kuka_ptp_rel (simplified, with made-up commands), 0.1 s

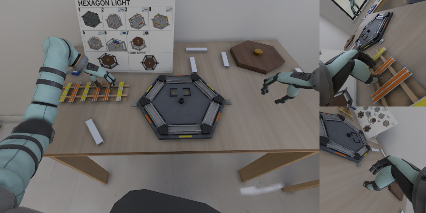R joints 55 81 -44 111 105 -59 15, 511 -256 122, 4 3 -100, 73 68 6, 32, tips 12 17 104, 17 62 105, 3 62 105. L joints 40 40 9 75 120 -129 -23, 527 346 37, 2 -5 -100, -22 97 -5, 30, tips 13 -18 104, 18 -60 105, 4 -61 105. Torso joints 229. Base. Head 12 46. Camera 145 17 493, 57 15 -81, 21 -98 -3

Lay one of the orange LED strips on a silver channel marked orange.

L: PTP_REL {A1 -0.06, A2 -0.23, A3 0.13, A4 -0.31, A5 -0.42, A6 0.14, A7 -0.50}
L: GRIP(30.4)
